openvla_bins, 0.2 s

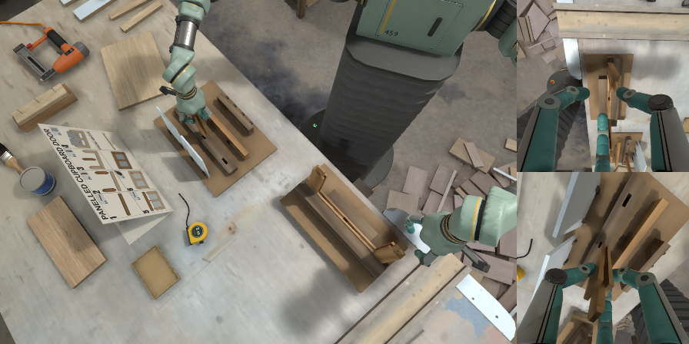R -207 -188 1109, 3 34 94, 77 -61 19, 14, tips 0 -20 147, 7 11 142, -8 11 142. L 395 164 786, 4 34 94, -35 89 -31, 46, tips 0 31 147, 26 -15 146, -27 -16 146. Base. Camera 1157, -4 -34 -94

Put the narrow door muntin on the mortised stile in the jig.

143 130 104 128 128 128 0 128 128 128 128 128 128 127 128 129 158 115 129 128 128 128 82 128 128 128 128 128 128 128 128 128 128 128 128
